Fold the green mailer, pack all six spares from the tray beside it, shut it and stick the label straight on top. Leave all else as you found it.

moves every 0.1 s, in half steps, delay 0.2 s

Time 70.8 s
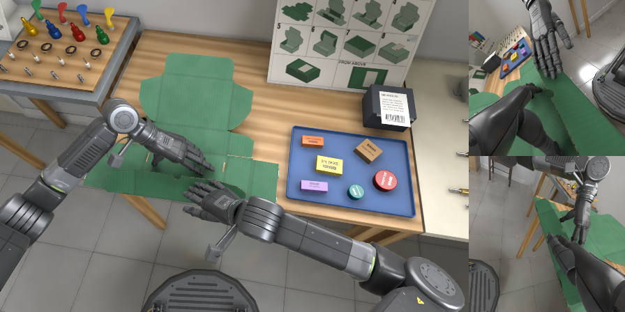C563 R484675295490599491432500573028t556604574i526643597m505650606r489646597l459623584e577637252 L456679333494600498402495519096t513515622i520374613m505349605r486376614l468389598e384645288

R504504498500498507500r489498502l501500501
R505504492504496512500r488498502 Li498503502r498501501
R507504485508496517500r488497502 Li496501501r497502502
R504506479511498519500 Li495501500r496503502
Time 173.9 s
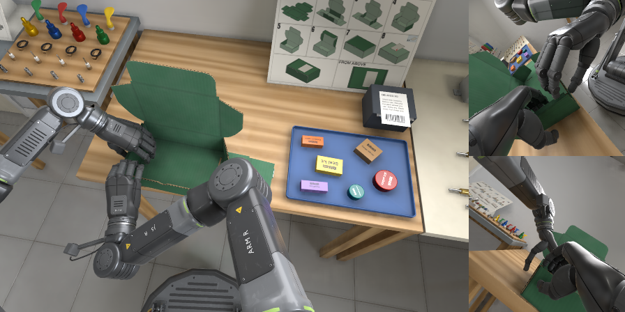C563 R429664323494563578497422562029t515525624i521570626m504568625r488569621l472571610e500624296 L429672339503600499403503524050t515486624i521421625m504421625r488420621l473418609e363634286

Ri500481494
hold
L503498499
Ri499481494 L502496497501500498500
Ri499480494
L501498498
hold
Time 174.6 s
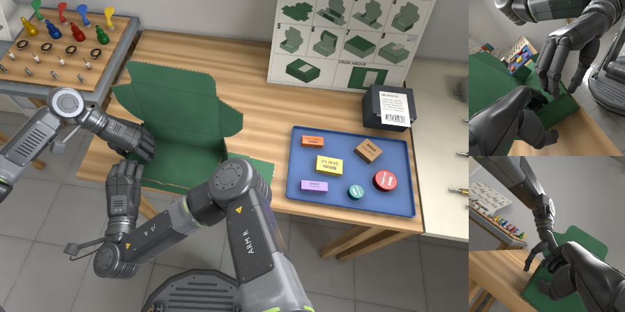C563 R429664323494562578497422562029t515525624i521569625m504568625r488569621l472571610e500624296 L429672339504600500403504524050t515486624i521421625m504421625r488420621l473418609e363634286

Rt500503500i500480494
hold
L502490501t500505500i500494500m500494500r500494500l500495500
L501474503t500511500i500489500m500489500r500489500l500490499
Ri499479494 L501456506t500516500i500485500m500485500r500485500l500487497
L503442509t500515500i500487500m500486500r500486500l500489496
L509436508i500491500
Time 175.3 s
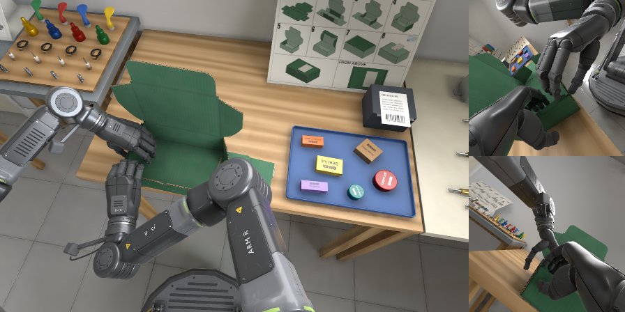C563 R429664323494563578497422563029t515525624i522569626m504568625r488569621l472571610e500624296 L429669339504600500403503524066t515493624i521412625m504413625r488412622l472410608e363632287

Rt499503500i499479493 L516438505
R501514498497498498500 L531446501503500499500
L553452496508500498500l500499500
L571464493511500498500
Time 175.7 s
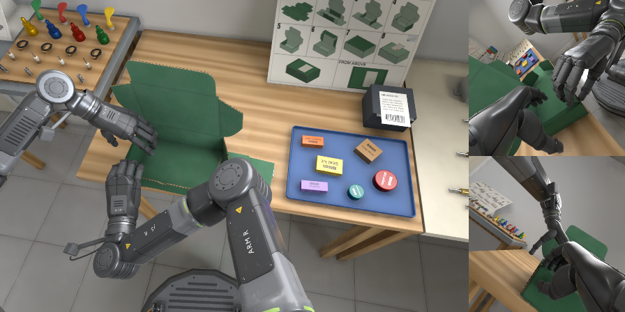C563 R429664323494562578498422562029t515525625i522569626m504568625r488569621l472571610e500624296 L431658341504600500403504524090t515506624i521401625m504401625r488401622l472401605e365628290

R503512499t499503499 L579478492510500499500
L581490488507500500500
L579496484507500500500
Rt499504499i499479493 L577500483507500500500e534502514
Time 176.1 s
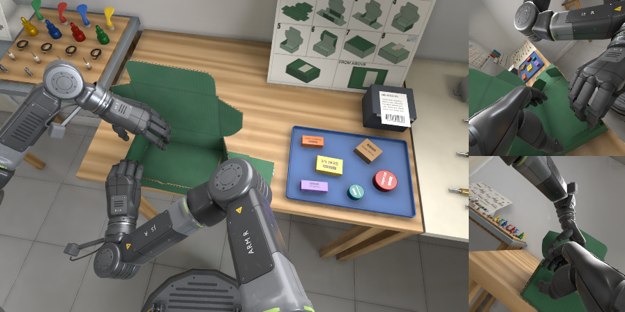C563 R429664323493562578497422562029t515525625i521569626m504568625r488569621l472571610e500624296 L445651339505600506403503524090t515506624i521401625m504401625r488401622l472400605e371628294

L576502485507498500500
L579502484507498500500
L577502483507500500500
Ri499478493 L576500485507500500500
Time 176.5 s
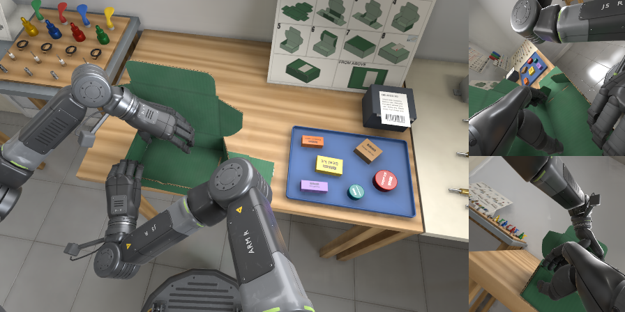C563 R429664323493562578497422562029t515525624i521569626m504568625r488569621l472571610e500624296 L460652336504599511403502524090t515506624i521401625m504401625r488401622l472400605e379629296

L575502487507500500500
Rt499505499 L577506488507500500500
L577514488507500500500
Ri498478492 L570526491506500499500
